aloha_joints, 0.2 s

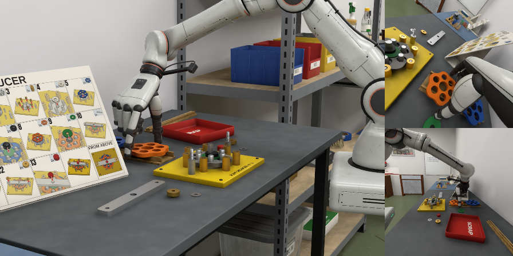R joints 6 36 81 21 74 -120, 696 72 37, -1 0 -100, 28 96 0, 87, tips 22 -8 177, 21 140 178, 9 62 105, -14 58 91, -31 55 84. Torso joints 450. Base. Camera 159 1693 501, 23 -94 -24, -97 -24 0
[0.101, 0.632, 1.414, 0.368, 1.294, -2.092, 0.64, 0.022, -0.008, 0.177, 0.021, 0.140, 0.178, 0.009, 0.062, 0.105, -0.014, 0.058, 0.091, -0.031, 0.055, 0.084, 0.450, 0.000, 0.000, 0.000]

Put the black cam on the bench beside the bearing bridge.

[0.101, 0.619, 1.406, 0.354, 1.313, -2.082, 0.64, 0.022, -0.008, 0.177, 0.021, 0.140, 0.178, 0.009, 0.062, 0.106, -0.014, 0.058, 0.093, -0.030, 0.055, 0.084, 0.450, 0.000, 0.000, 0.000]
